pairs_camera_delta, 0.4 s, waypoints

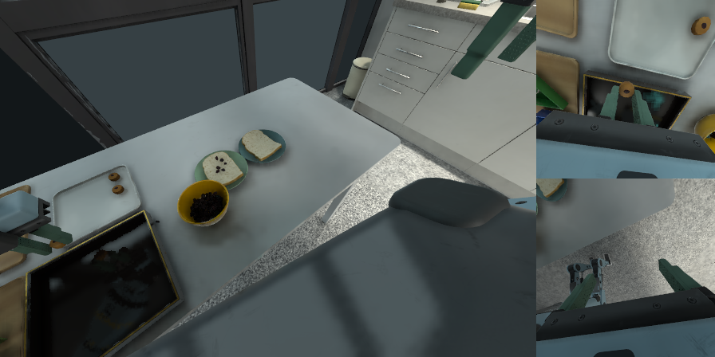R 318 -171 254, 0 58 81, 89 -37 27, 110. L -425 129 355, 0 57 82, 79 -50 35, 24. Base. Camera 439, 0 -58 -81

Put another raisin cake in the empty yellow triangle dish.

R: position x=+0 y=+0 z=+0 rotation rx=+0.0 ry=+0.1 rz=+0.0 | L: position x=-35 y=+77 z=-56 rotation rx=-0.3 ry=+0.1 rz=+0.0 grip=-2 | base forward=+0 left=+0 turn_left=+0.0
